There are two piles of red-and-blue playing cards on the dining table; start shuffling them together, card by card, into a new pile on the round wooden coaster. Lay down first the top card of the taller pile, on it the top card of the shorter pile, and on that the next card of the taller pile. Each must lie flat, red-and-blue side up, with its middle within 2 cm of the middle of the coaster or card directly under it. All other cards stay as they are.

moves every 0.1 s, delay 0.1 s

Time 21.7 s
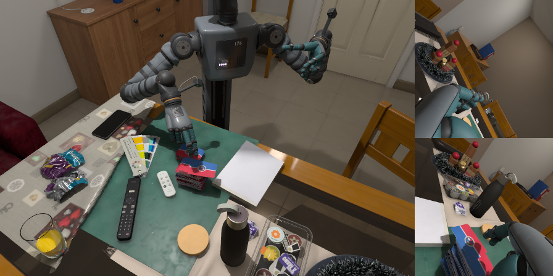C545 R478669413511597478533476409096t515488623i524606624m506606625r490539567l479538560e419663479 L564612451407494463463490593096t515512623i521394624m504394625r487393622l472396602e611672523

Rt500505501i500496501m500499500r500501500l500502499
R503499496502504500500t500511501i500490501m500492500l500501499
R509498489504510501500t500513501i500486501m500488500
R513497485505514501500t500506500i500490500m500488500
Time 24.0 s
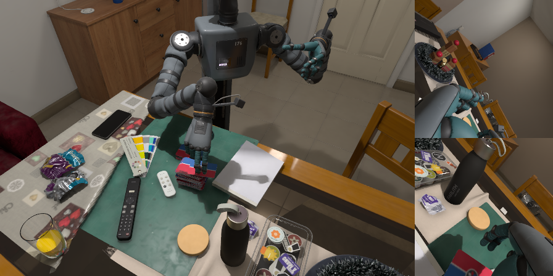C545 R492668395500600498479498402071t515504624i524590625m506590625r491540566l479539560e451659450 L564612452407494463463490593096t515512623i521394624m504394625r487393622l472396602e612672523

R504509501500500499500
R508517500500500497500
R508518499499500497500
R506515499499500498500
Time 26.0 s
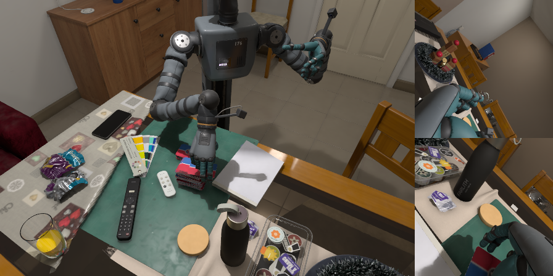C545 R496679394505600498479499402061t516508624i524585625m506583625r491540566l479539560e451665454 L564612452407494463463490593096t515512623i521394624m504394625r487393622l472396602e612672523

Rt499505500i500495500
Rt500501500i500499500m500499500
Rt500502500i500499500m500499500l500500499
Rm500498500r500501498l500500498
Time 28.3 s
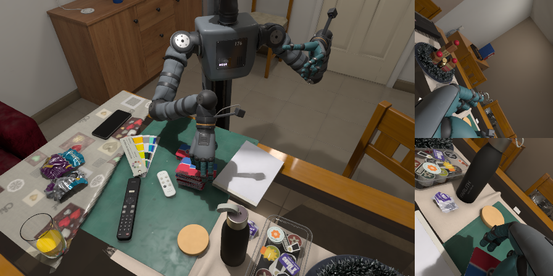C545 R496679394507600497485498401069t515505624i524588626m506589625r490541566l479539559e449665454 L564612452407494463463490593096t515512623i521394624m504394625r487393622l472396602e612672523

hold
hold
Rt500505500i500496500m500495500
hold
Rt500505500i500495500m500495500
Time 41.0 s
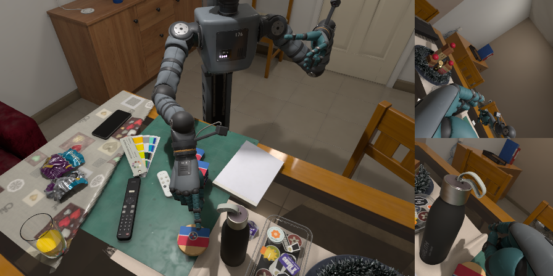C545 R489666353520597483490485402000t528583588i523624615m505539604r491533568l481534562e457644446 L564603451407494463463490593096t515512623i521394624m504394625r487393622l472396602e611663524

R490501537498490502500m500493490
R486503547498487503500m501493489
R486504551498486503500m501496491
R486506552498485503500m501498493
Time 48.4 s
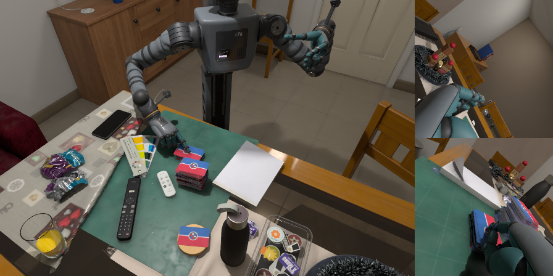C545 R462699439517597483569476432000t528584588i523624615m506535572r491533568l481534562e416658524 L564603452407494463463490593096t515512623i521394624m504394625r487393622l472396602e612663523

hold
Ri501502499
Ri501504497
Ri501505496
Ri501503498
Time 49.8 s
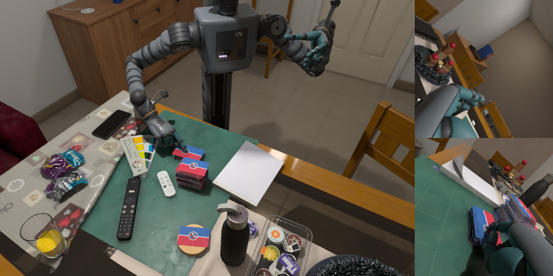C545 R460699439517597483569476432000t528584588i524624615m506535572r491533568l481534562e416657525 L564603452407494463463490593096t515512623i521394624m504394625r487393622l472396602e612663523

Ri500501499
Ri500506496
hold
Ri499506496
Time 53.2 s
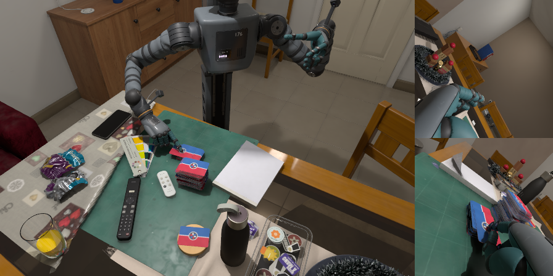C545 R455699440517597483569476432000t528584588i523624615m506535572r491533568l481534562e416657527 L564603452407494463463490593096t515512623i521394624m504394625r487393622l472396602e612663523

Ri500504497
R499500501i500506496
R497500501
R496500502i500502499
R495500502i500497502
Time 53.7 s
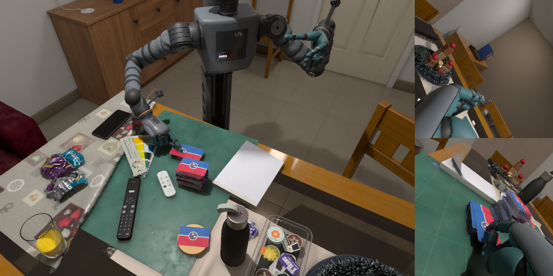C545 R454699440517597483569476432000t528584587i523628612m506535572r491533568l481534562e416656527 L564603452407494463463490593096t515512623i521394624m504394625r487393622l472396602e612663523

R496500501i500496503
hold
hold
Ri500498501
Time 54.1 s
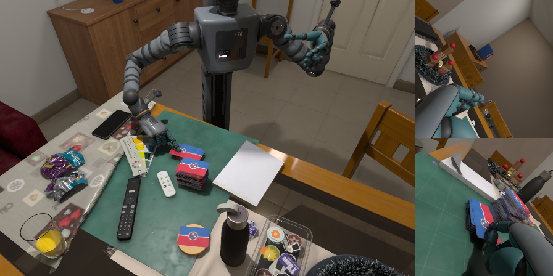C545 R453699440517597483569476432000t528584587i523625615m506535572r491533568l481534562e416656528 L564603452407494463463490593096t515512623i521394624m504394625r487393622l472396602e612663523

Ri500499500
Ri500500499
Ri501500500
Ri500498502
hold
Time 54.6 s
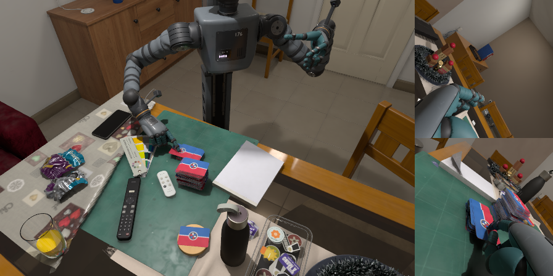C545 R453699440517597483569476432000t528584588i524625614m506535572r491533568l481534562e416656528 L564603452407494463463490593096t515512623i521394624m504394625r487393622l472396602e612663523

Ri499499501
hold
Ri499500500
Ri500503498
Ri501505496
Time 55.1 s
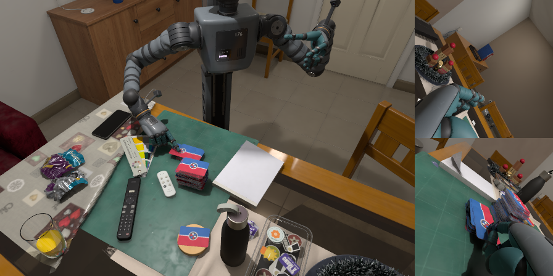C545 R453699440517597483569475432000t528584588i523624615m506535572r491533568l481534562e416656528 L564603452407494463463490593096t515512623i521394624m504394625r487393622l472396602e612663523

Ri501505496
Ri501500500
R500493498500502501500
R500481493501504501500i500499501
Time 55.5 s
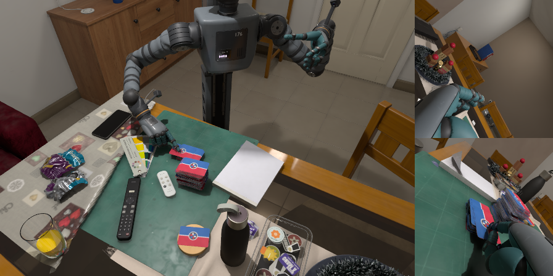C545 R453698440517597483568476431000t528584588i524625614m506535572r491533568l481534562e416656527 L564603452407494463463490593096t515512623i521394624m504394625r487393622l472396602e612663523

R500472486502508501500i500499501
R501468479502512501500
R501467475502514501500
R500467475502514501500
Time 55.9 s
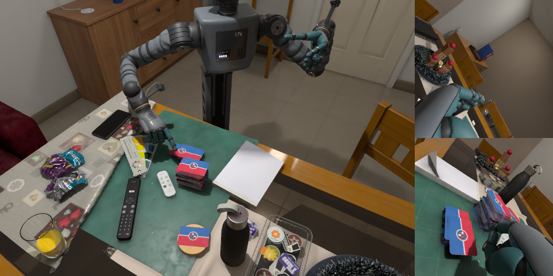C545 R453685431512598484557480420000t528584588i524623615m506535572r491533568l481534562e411652518 L564603451407494463463490593096t515512623i521394624m504394625r487393622l472396602e612663523

R500474481501511501500
R500488492
R500497500500502500500
hold
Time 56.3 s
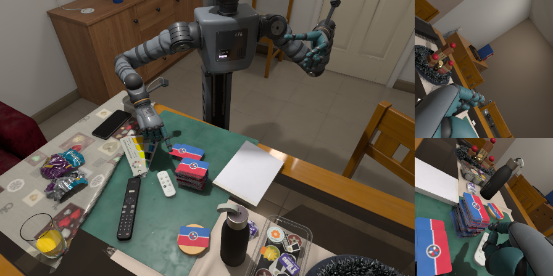C545 R453678426509598484548481414000t528584588i524623616m506535572r491533568l481534562e409649512 L564603451407494463463490593096t515512623i521394624m504394625r487393622l472396602e611663523

hold
hold
R504502503502506501500t494465530i500458510m499518540r500505499l499503499
R508503505503513501500t489428537i500464510m500545552
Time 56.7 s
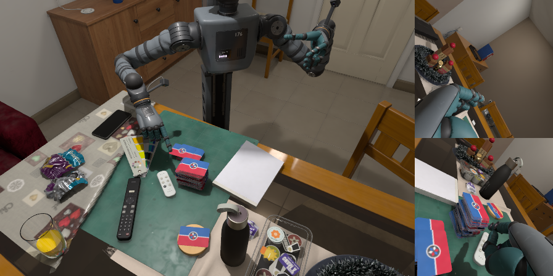C545 R453678426508599485545483412000t527578596i524613621m506535583r491534567l480534561e409649512 L564603451407494463463490593096t515512623i521394624m504394625r487393622l472396602e611663523

R510501505503516502500t490436529i500477505m501548541
R509501505503517502500t493457509i500499500r499502500l500501500
R509501505503517501500t496477501m501517503r499502499l500503499
R509501505503517501500m500509501r500501500e497493481
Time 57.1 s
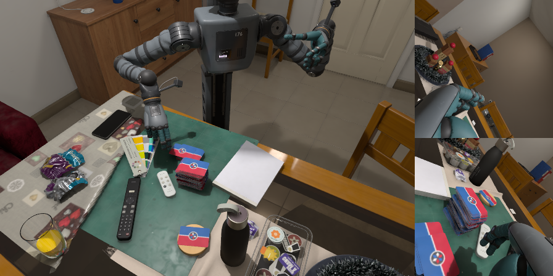C545 R458679429502599489518489402066t516507625i524590626m506587625r490539566l479538560e409650508 L564603452407494463463490593096t515512623i521394624m504394625r487393622l472396602e612663523

R509501505503517502500r500501500
R509501505503516502500
R508501504503515501500
R507502503503515501500e503494470
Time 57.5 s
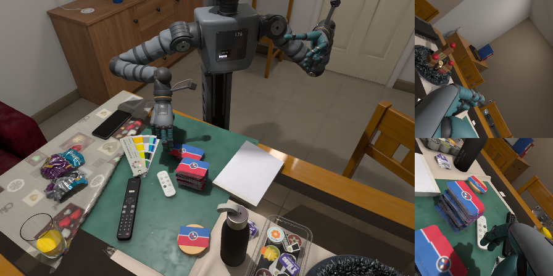C545 R461680430497600494494494400072t515503625i524590626m506590625r490540566l479539560e408644497 L564603451407494463463490593096t515512623i521394624m504394625r487393622l472396602e612663523

R507503503503516501500e511509471
R507503505503516502500e518522473
R507504506503516502500e523528477
R506506505503516502500e524527480
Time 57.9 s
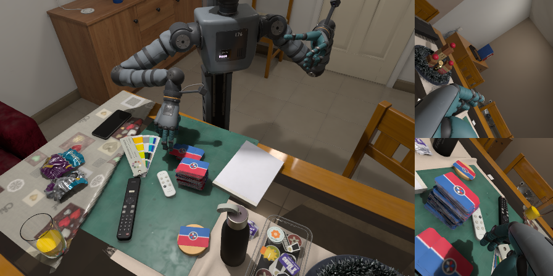C545 R463681432494600498473497404072t515503625i524590626m506590625r490540566l479539560e414652485 L564603451407494463463490593096t515512623i521394624m504394625r487393622l472396602e612663523

R504505503502511501500
hold
hold
R500512501500500500500
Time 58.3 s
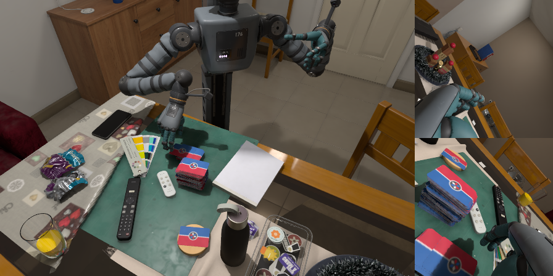C545 R464683432493600500463498407072t515503625i524590626m506590625r490540566l479539560e419656482 L564603452407494463463490593096t515512623i521394624m504394625r487393622l472396602e611663524

R500524502
R500523502
R500516501
R500510501500500500500
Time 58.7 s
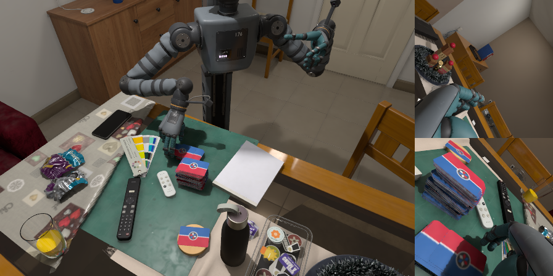C545 R465692433493600501463498407072t515503625i524590626m506590625r490540566l479539560e418658486 L564603452407494463463490593096t515512623i521394624m504394625r487393622l472396602e611663524

R500505501
hold
R500500501
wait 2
Ri500498500m500497500
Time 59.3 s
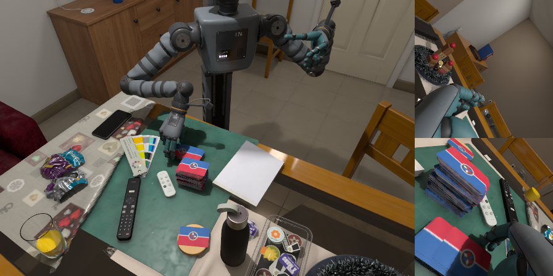C545 R465693433493600501463498407072t515503625i524590626m506589625r490540566l479539560e418658486 L564603452407494463463490593096t515512623i521394624m504394625r487393622l472396602e611663524

Rt500506500i500493500m500492500
Rt500509500i500490500m500495500
Rt500509500i500496500m500495500
Rt500502500i500496500m500496500
Rt500497500i500499500m500499500
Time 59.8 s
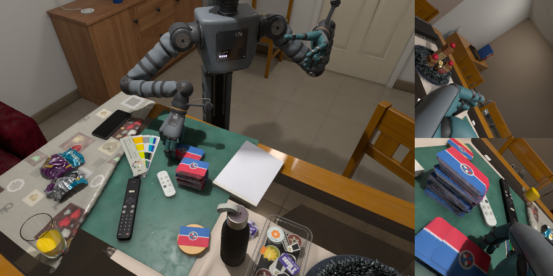C545 R465693433493600501463498407057t515511625i524582626m506582625r490540566l479539560e418658486 L564603452407494463463490593096t515512623i521394624m504394625r487393622l472396602e611663524

Rt500498500i500498500r500500499l500500499
Rt500500499r500501498l500500498
hold
Rt500501500i500499500m500499500r500500498
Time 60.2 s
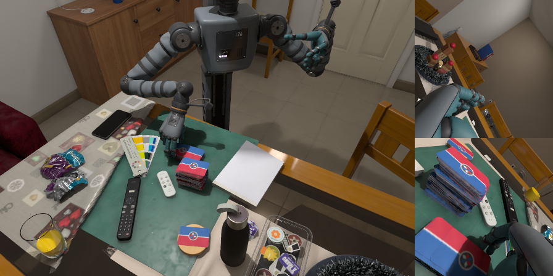C545 R465693433493600501463498407058t515509624i524581626m506582625r490541565l479539558e418658486 L564603452407494463463490593096t515512623i521394624m504394625r487393622l472396602e611663524

Rt500502500i500498500m500498500r500500499l500500499
hold
hold
Rt500502500i500498500m500499500
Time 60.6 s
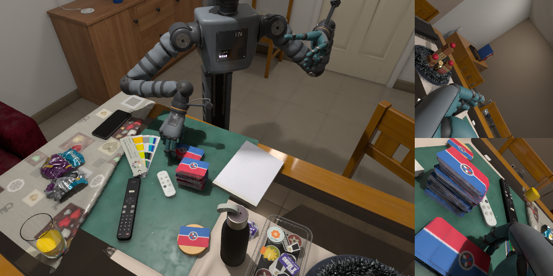C545 R465693433493600501463498407056t515509624i524580626m506581625r490540564l479539557e418658486 L564603452407494463463490593096t515512623i521394624m504394625r487393622l472396602e611663524

hold
hold
R500498501t500503500
R500496501
R500494501
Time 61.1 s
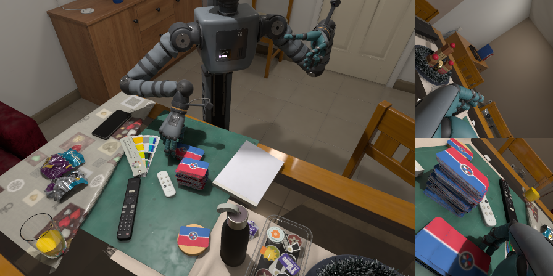C545 R465692433493600501463498407056t515510624i524580626m506581625r490540564l479539557e418658486 L564603452407494463463490593096t515512623i521394624m504394625r487393622l472396602e611663524

R500493501
R499491501
R499491501
R500494501
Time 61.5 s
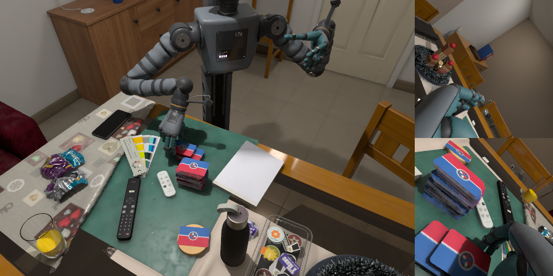C545 R465689433493600501463498407056t515510624i524580626m506581625r490540564l479539557e418658485 L564603452407494463463490593096t515512623i521394624m504394625r487393622l472396602e611663524

hold
hold
hold
R498504499
R496509498
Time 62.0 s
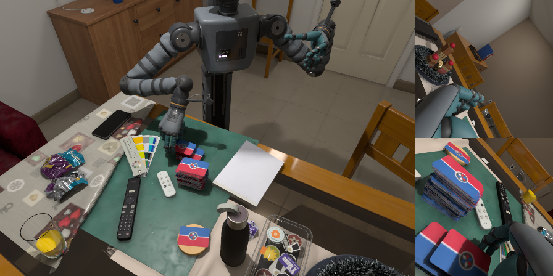C545 R464689432493600501463498407056t515510624i524580626m506581625r490540564l479539557e418658485 L564603452407494463463490593096t515512623i521394624m504394625r487393622l472396602e611663524

R497509499
R499507501
R500505501
R500503501
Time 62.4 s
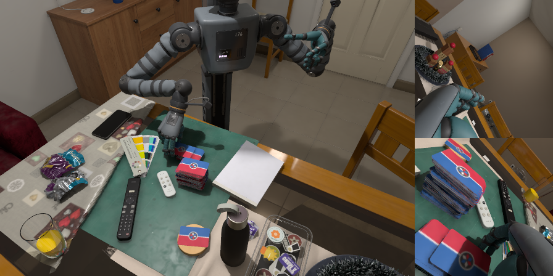C545 R464692432493600501463498407055t515510624i524580626m506581625r490540564l479539557e418658486 L564603452407494463463490593096t515512623i521394624m504394625r487393622l472396602e611663524

hold
hold
hold
Rt500501500
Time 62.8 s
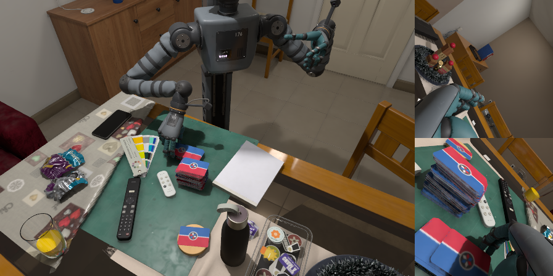C545 R464693432493600501463498407055t515510624i524580626m506581625r490540564l479539557e418658487 L564603452407494463463490593096t515512623i521394624m504394625r487393622l472396602e611663524

Rt500499500i500501500
Rm500501500
Rt500498500i500502500m500502500
Rt500498500i500503500m500503500
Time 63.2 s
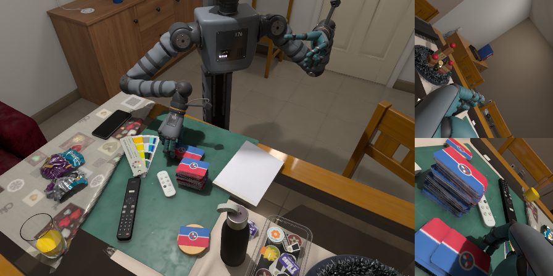C545 R464693432493600501463498407058t515509624i524581626m506581625r490540564l479539557e418658487 L564603452407494463463490593096t515512623i521394624m504394625r487393622l472396602e611663524

Rt500496500i500505500m500505500
Rt500498500i500505500r500500501l500500501
Rr500500502l500500502
Rt500501500
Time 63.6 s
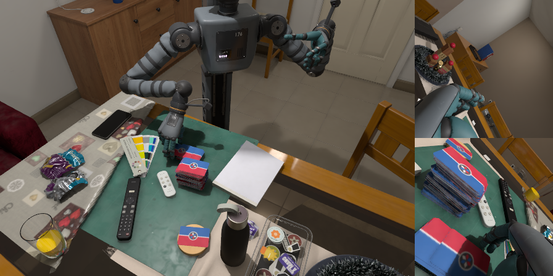C545 R464693432493600501463498407065t515506624i524587626m506586625r490540565l478539559e418658487 L564603452407494463463490593096t515512623i521394624m504394625r487393622l472396602e611663524

hold
hold
R500500501501500499500
R500501501502500499500
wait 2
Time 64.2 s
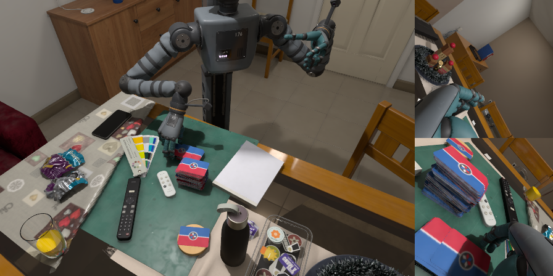C545 R464693432494600503463500407065t515507624i524587626m506586625r490540566l478539559e418658486 L564603452407494463463490593096t515512623i521394624m504394625r487393622l472396602e611663524

hold
R500499500
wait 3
Rt500505500i500497500m500495500
hold
Rt500505500i500497500m500495500
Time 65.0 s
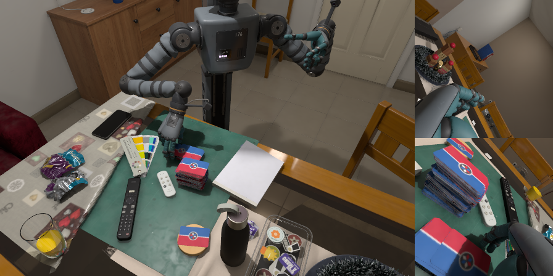C545 R464693432494600503463500407060t515509624i524585626m506584626r490540566l478539559e418658486 L564603452407494463463490593096t515512623i521394624m504394625r487393622l472396602e611663524

Rt500504500i500496500m500497500
Rt500499500m500499500
Rt500501500i500501500m500498500
Rt500502500r500500499l501500499
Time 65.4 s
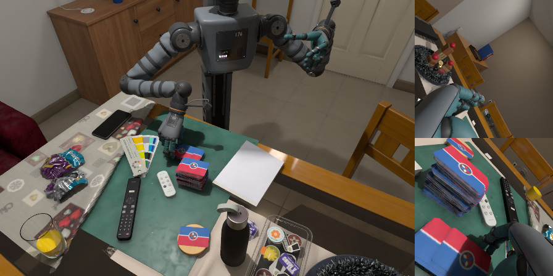C545 R464693432494600503463500407057t515510624i524582626m506582626r490540566l478539559e418658486 L564603452407494463463490593096t515512623i521394624m504394625r487393622l472396602e611663524

Rt500504500i500501500
Rt500503500r500500498
Rl500500499
hold
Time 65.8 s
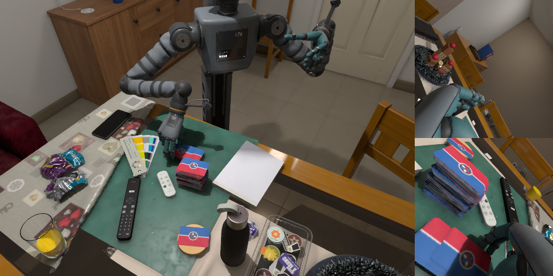C545 R464693432494600503463500407056t515511624i524583626m506582626r490540564l479539558e418658486 L564603452407494463463490593096t515512623i521394624m504394625r487393622l472396602e611663524

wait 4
Ri499498500m500498499
hold
hold
Ri499499500
hold
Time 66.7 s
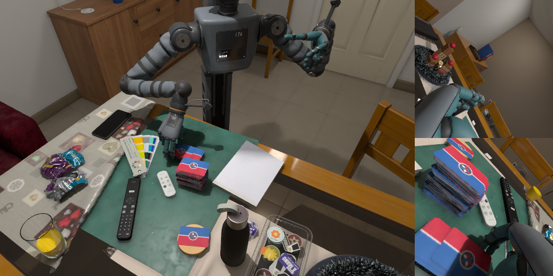C545 R464693432494600503463500407056t515511624i523582626m506581625r490540564l479539558e418658486 L564603452407494463463490593096t515512623i521394624m504394625r487393622l472396602e611663524

hold
hold
hold
hold
R500498501
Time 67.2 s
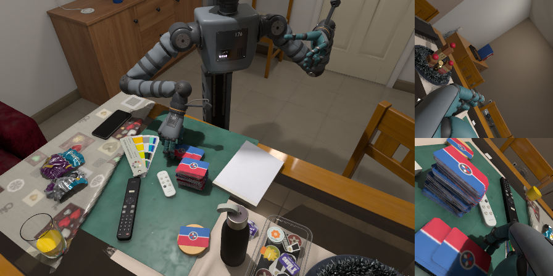C545 R464693432494600503463500407056t515511625i522582626m506581625r490540564l479539558e418658486 L564603452407494463463490593096t515512623i521394624m504394625r487393622l472396602e611663524

R500496501
R499494501
R499492501
R500491501
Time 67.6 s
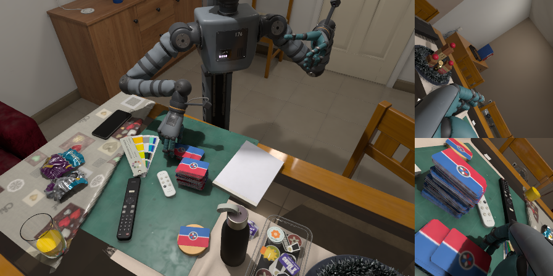C545 R464690432494600503463500407056t515511625i522582626m506581625r490540564l479539558e418657485 L564603452407494463463490593096t515512623i521394624m504394625r487393622l472396602e611663524

R500491501
R500494501
hold
hold
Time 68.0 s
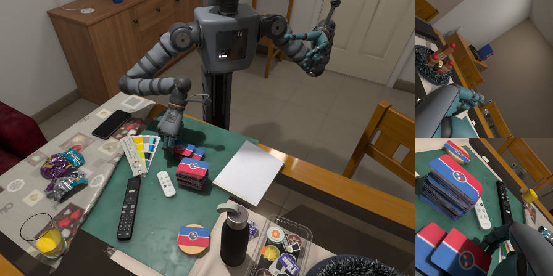C545 R464688432494600503463500407056t515511625i522582626m506581625r490540564l479539558e418657485 L564603452407494463463490593096t515512623i521394624m504394625r487393622l472396602e611663524

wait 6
R500497501
R500493501
R500489500
R500486499499499501500
